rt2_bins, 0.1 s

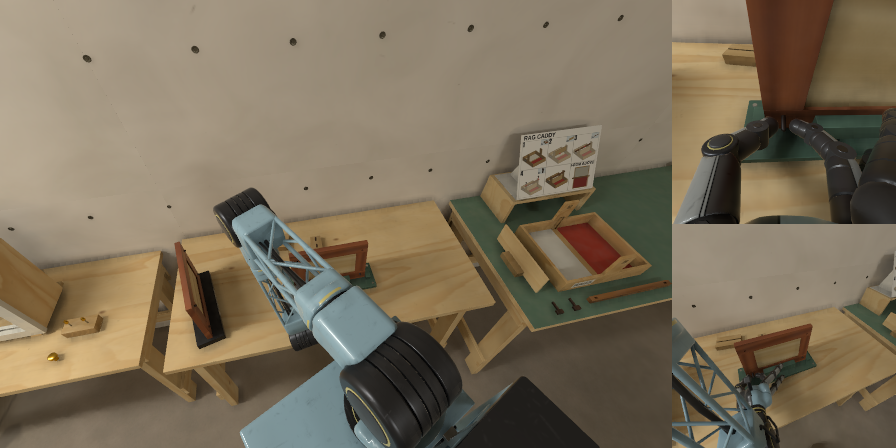R 615 -115 59, 78 -41 -46, -47 -89 0, 14, tips 0 -19 176, 30 124 158, 0 17 178, -30 123 159. Camera 4 157 1179, 54 -39 -74, -59 -81 0

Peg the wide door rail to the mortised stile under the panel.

0 127 129 128 128 128 128 232 128 128 128 128 128 128 128 128 128 128 128 128
